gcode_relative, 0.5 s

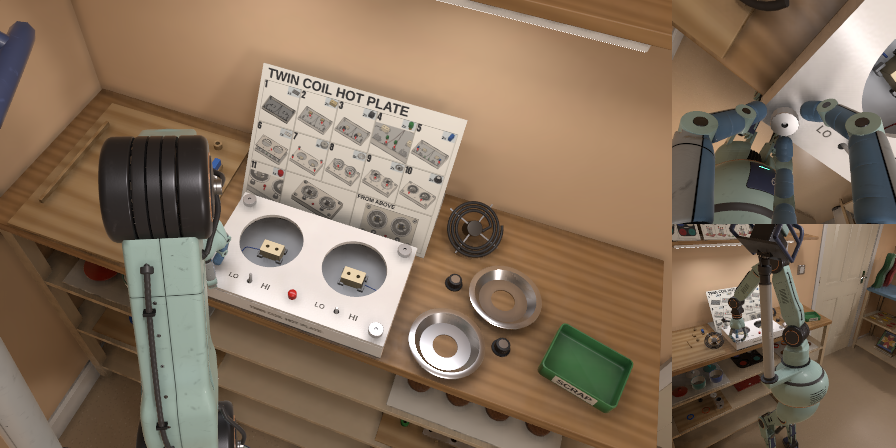R 313 178 76, 0 0 -100, 21 -98 0, 36, tips 0 -27 146, 22 13 146, -22 13 146. Base. Camera -177 -218 1030, 57 17 -80, 35 -94 5

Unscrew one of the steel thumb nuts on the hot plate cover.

G91 G1 X0.1 Y0.2 Z-0.1 A0.2 B0.0 C-49.8 S35.9
